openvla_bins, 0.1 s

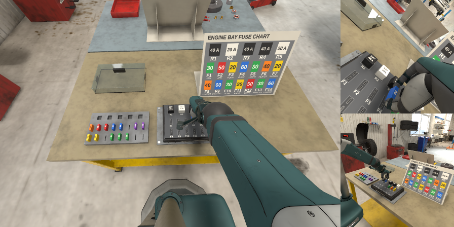R 93 7 563, 0 47 88, -4 -88 47, 14, tips 15 26 124, 15 65 126, 6 45 62. Base. Head 88 62. Camera 613, 0 -47 -88

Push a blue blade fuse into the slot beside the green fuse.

128 128 128 128 128 128 0 128 128 128 128 128 128 128 128 128 131 128 128 128 128
